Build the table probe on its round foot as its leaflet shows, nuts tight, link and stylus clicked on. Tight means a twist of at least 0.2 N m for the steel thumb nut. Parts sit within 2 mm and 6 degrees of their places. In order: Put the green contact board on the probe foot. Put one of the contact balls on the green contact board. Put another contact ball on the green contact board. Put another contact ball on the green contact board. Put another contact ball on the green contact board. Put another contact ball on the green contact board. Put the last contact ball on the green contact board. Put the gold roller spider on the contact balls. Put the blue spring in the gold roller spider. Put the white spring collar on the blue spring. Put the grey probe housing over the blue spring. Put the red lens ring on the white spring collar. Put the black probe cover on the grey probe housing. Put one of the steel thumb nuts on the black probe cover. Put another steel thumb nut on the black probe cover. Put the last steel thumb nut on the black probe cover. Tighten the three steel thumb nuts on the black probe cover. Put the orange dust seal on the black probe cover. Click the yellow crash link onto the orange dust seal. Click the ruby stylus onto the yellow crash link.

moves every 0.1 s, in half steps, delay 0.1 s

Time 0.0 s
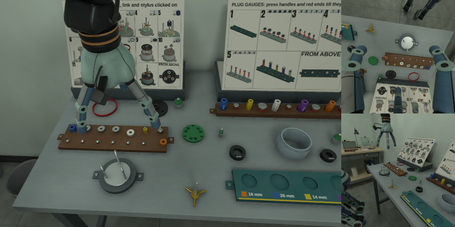C547 R474582327500600500410500543142t500418647i571541647m429541647e431497254

hold
B501498502
B502494507
B505489514
B508483521
B510478527
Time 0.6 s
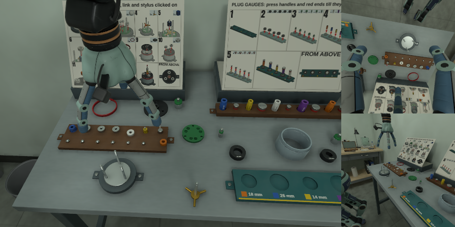C547 R474581328500600500409500541142t500418647i571541647m429541647e433497254

B512473532
B514470536
B515467540
B516466542
B517465544
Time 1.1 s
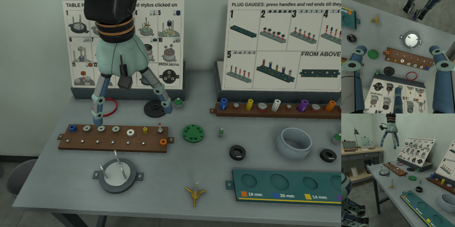C547 R479582335500600500404500528142t500418647i571541647m429541647e447497256

B517465543
B516466542
B514469538
B513472535
B511475530
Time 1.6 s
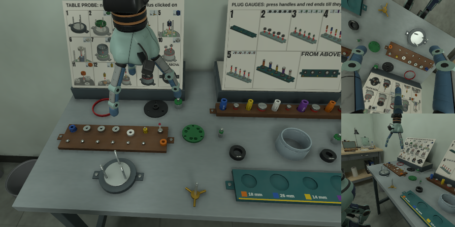C547 R483582344500600500401500513142t500418647i571541647m429541647e464497261

B509480525
B507485518
B504491512
hold
hold
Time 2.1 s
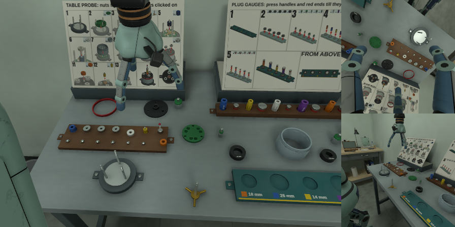C547 R484582348500600500400500505142t500418647i571541647m429541647e472497264

hold
hold
hold
hold
hold
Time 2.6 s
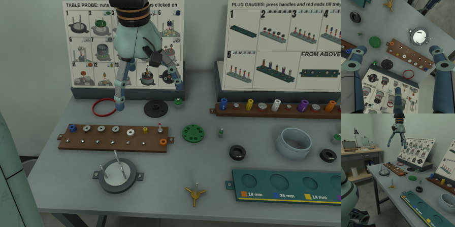C547 R484582348500600500400500505142t500418647i571541647m429541647e472497264

R517518509500492500500t500505500i495497500m505497500
R538540519500484500500t500512500i490494500m510494500
R554560529500478500500i490494500m510494500
R562570531500474500500t500510499i491495499m509495499
R565572531500472500500t500506500i491495500m509495500
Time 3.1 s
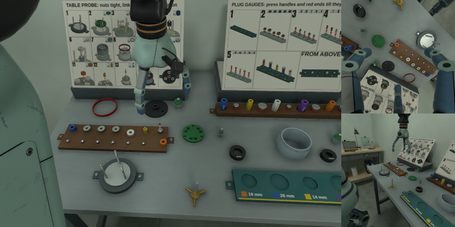C547 R493591352500600500400500492124t500429647i561535647m439535647e475500270

R568574531501472499500t500505500i490495500m510495500
R565574531501472499500t500505500i490494500m510494500
R565576531501472499500t500507500i492495500m508495500
R558580527501476499500t500508500i496498500m504498500
R548586523501480499500t500508500i497499500m503499500
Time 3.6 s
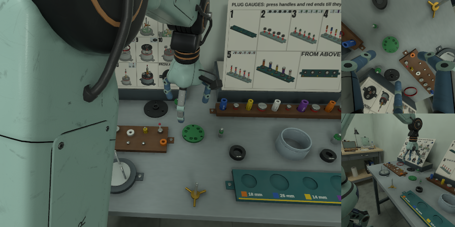C547 R511612361499600499406499467098t500439647i548527647m452527647e483509287

R532594516501488499500t500499500i495497500m505497500
R518596507501494499500t500508500i482490498m518490498
R507580501t500503500i500499500m500499500
R500556500t500508500i496498500m504498500
R499530499t500499500i509505501m491505501
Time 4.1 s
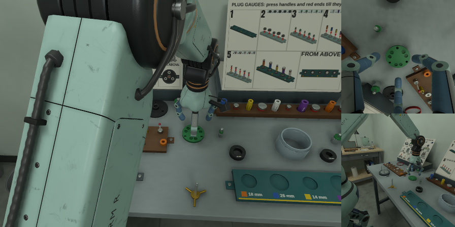C547 R517635364500600499409500459079t500447647i539522646m461522646e490520299

Rt500499500
Ri506503500m494503500
hold
R500502500
R501514501
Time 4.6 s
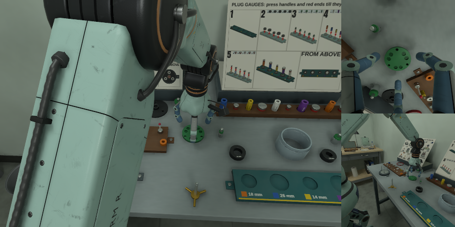C547 R517637363500600500409500459090t500447647i546526647m454526647e491521300

R501526501
R503530500
R501526499
hold
R500504500
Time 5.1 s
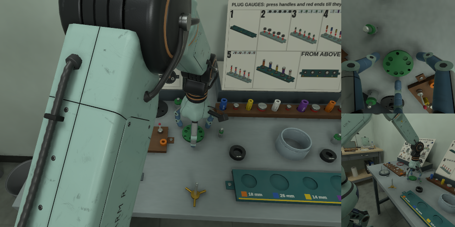C547 R517644363500600500409500459090t500447647i546526647m454526647e492524302

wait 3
R500502500t500505500i496498500m504498500
hold
Ri496498500m504498500
Rt500505500i496498500m504498500
Rt500505500i496498500m504498500
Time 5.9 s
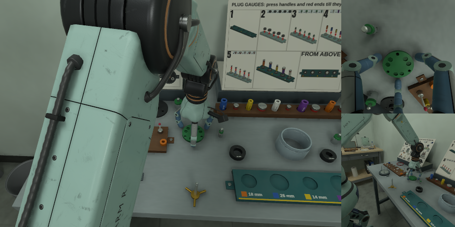C547 R517644363500600500409500459082t500452647i543525647m457525647e492525303

Rt500505500i496498500m504498500
Rt500505500i496497500m504497500
Rt500505500i496497500m504497500
Rt500505500i495497500m505497500
Rt500500499i499500500m501500500
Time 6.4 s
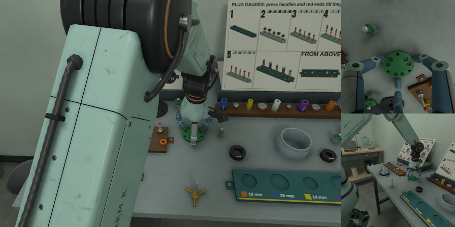C547 R517644363500600500409500459070t500458647i538522647m462522647e492525303

Rt500504499i494497499m506497499
Rt500506498i492496498m508496498
Rt500507499m508495498
hold
Rt500506500i493496499m507496499
R500504500i492496499m508496499
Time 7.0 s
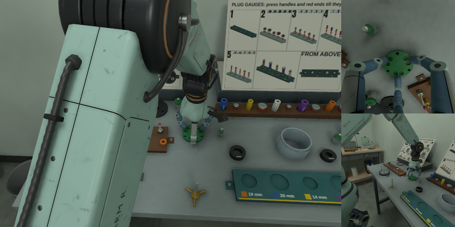C547 R517643363500600500409500459058t500465646i533519646m467519646e492524302

Rt500506499i491495498m509495498
Ri490494498m511494498
Rt500507498i489494497m512494497
Rt500508498i488493497m513493497
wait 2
R499480501
R497454503
R499424501
R496406496
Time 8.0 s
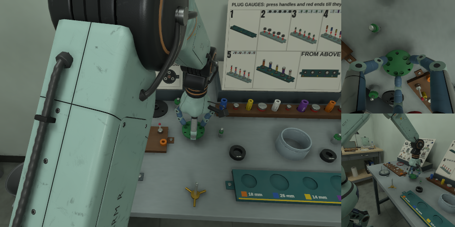C547 R517637364500600500409500459058t500465646i533518646m467519646e491522301

R477414483
R452436469
R432464454
R420486447
R417494444
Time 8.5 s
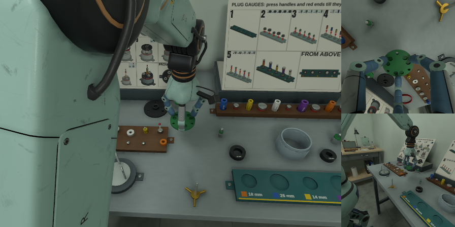C547 R505620356501600500409501459058t500465646i533518646m468519646e483510288

R417494444
R415494443
R418496443
R415496443
R414496442499502501500
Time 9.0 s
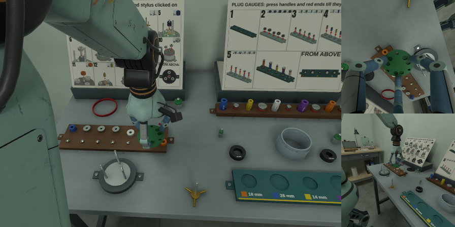C547 R483618340501600500409501459058t500465646i533518646m468519646e474501274

R417496444
R420500447
R435508460
R456514476
R479512490
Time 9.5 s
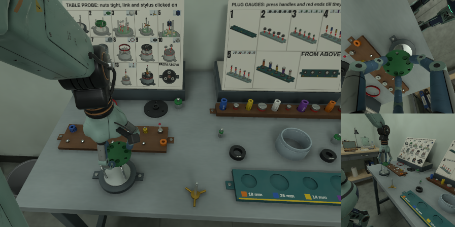C547 R462619327501600500408501460058t500465646i533518646m468519646e469497263

hold
R500500500
hold
hold
R497502497499502501500
R493504493
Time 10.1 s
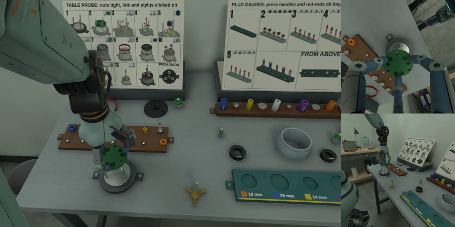C547 R461620326500600500408500460058t500465646i533518646m468519646e468497264

R494508494500502500500
R497510497
R499510499
R500510500
R500512500
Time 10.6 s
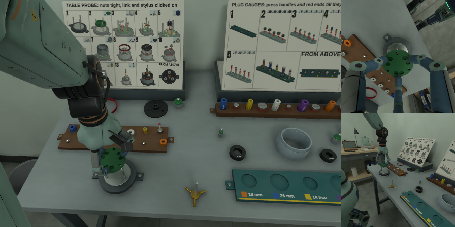C547 R460622325500600500408500461058t500465646i533518646m468519646e468498265

R500512500
R500506500
hold
hold
R500516500
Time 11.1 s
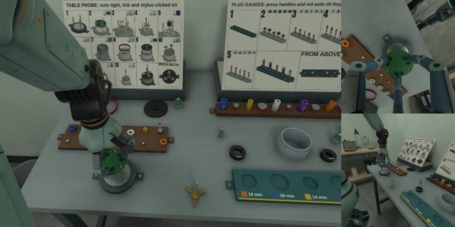C547 R460624325500600500408500461058t500465646i533518646m468519646e468498266

R500532500
R500538500
R500538500
R500538497
R500534497
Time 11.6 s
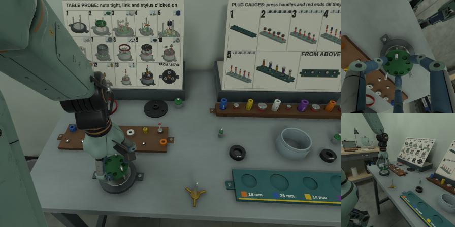C547 R460632325500600499408500461058t500465646i533518646m468519646e467501273

R499528499
R500520500
hold
R500502500
hold
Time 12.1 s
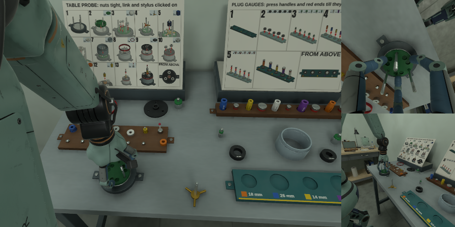C547 R460638325500600499408500461057t500465646i533518646m467519646e467503278

hold
Ri487494496
Rt500501501i494498500m506497500
Rt500484504i507505503m493505503
Rt500466503i524515503m476514503
Rt500458500i538523500m462522500
Rm468518497
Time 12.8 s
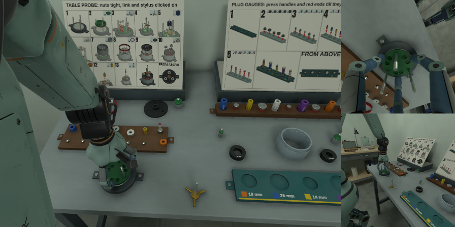C547 R460638325500600500408500461077t500450650i539522649m461523649e467503278

Rt500485497i519511496m481511496
Rt500494498
Rt500495498
hold
R500496500t500505500i495497500m505497500
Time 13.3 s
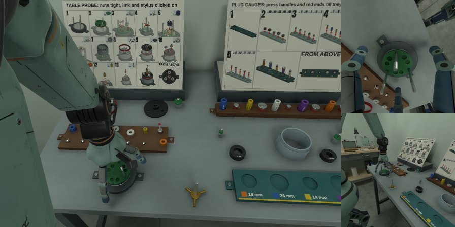C547 R460638325500600500408500461142t500419647i571541647m429541647e467503278

R500478503t500514500i490494500m510494500
R503460508500502500500t500513500i490494500m510494500
R504456516t500510499i491495499m509495499
R503462523500502500500t500506500i491495500m509495500
R501470527500504500500t500505500i490494500m509495500
